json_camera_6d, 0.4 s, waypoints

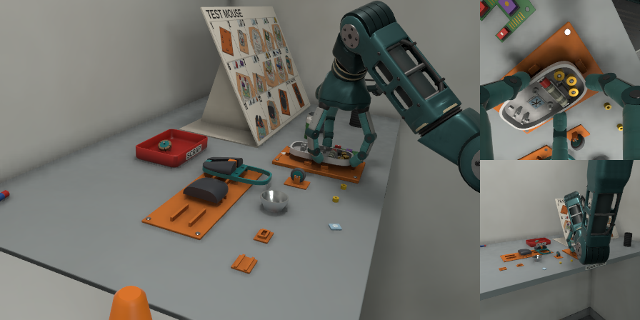R 174 -14 796, -9 92 37, 0 37 -93, 65, tips 0 -49 152, 37 21 153, -27 16 154. Base. Camera 307, 8 -92 -38
{"arm": {"position": [0.174, -0.014, 0.796], "rotation": [0.996, 0.081, 0.032, -0.001, 0.375, -0.927], "gripper": 0.065, "thumb": [0.000, -0.049, 0.152], "index": [0.037, 0.021, 0.153], "middle": [-0.027, 0.016, 0.154]}, "base": [0.000, 0.000, 0.000]}

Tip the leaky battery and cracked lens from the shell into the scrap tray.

{"arm": {"position": [0.174, -0.022, 0.793], "rotation": [0.993, 0.112, 0.041, -0.006, 0.390, -0.921], "gripper": 0.050, "thumb": [0.000, -0.036, 0.151], "index": [0.027, 0.015, 0.151], "middle": [-0.017, 0.010, 0.151]}, "base": [0.000, 0.000, 0.000]}
